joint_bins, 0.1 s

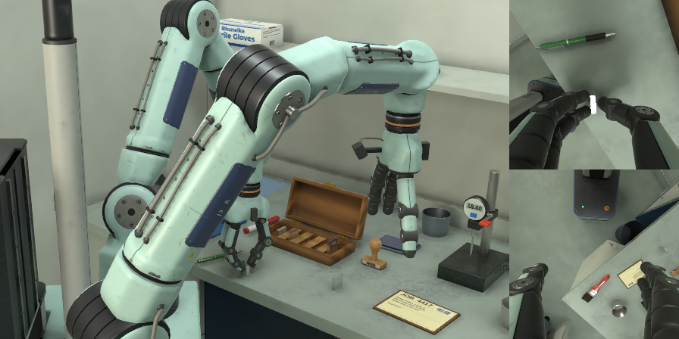R joints -30 31 8 82 -49 97 -76, 531 15 1187, 0 0 -100, 0 100 0, 152, tips 0 -92 177, 15 90 178, -15 90 178. L joints -3 13 -48 137 -21 26 162, 308 468 897, -2 -1 -100, 94 33 -2, 11, tips 0 17 177, 15 -16 178, -15 -16 178. Torso joints 530. Camera 154 -1151 1703, 10 94 -33, 99 -10 2

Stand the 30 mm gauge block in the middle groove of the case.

128 128 128 128 128 128 128 255 128 128 128 128 128 128 128 128 128 128 128 128 128 128 128 128 0 128 127 128 128 129 128 128 129 128 128
